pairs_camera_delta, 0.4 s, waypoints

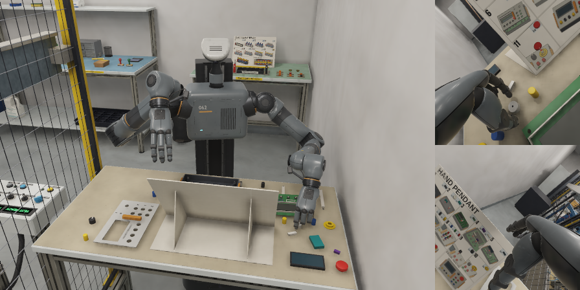R -167 14 1140, 0 89 45, 8 45 -89, 96, tips 17 -13 122, 29 106 124, 6 107 125, -18 107 121. L 308 285 1286, 0 89 46, 35 -43 83, 24, tips 16 -18 124, 26 -73 125, 6 -44 75, -13 -40 67. Camera 863, 0 -89 -45

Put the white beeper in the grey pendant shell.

R: position x=+0 y=+0 z=+0 | L: position x=+0 y=+7 z=+4 rotation rx=-0.2 ry=+0.0 rz=-0.1 grip=-1 thumb thumb_x=+0 thumb_y=-2 thumb_z=+0 index index_x=+0 index_y=+1 index_z=-1 middle middle_x=+0 middle_y=+0 middle_z=+0 ring ring_x=+0 ring_y=+0 ring_z=+0
